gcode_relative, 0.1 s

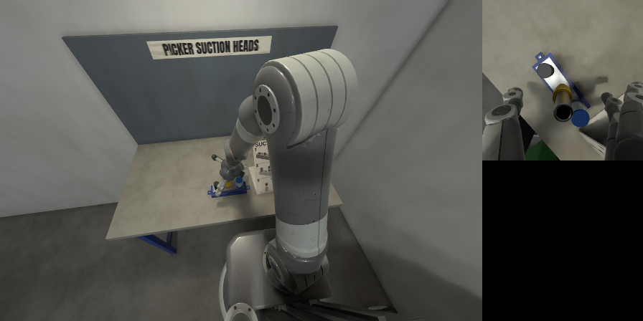R 453 162 110, 13 17 -98, 78 -62 0, 152, tips 0 -89 178, 30 119 162, 0 86 179, -30 123 159. Base. Head -7 52. Camera 15 148 819, 62 -8 -78, -12 -99 0

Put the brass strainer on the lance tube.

G91 G1 X0.0 Y0.1 Z0.9 A0.0 B0.0 C0.0 S152.3
M100 (thumb) 0.0 1.9 -0.3
M100 (middle) 0.0 -2.5 -0.2
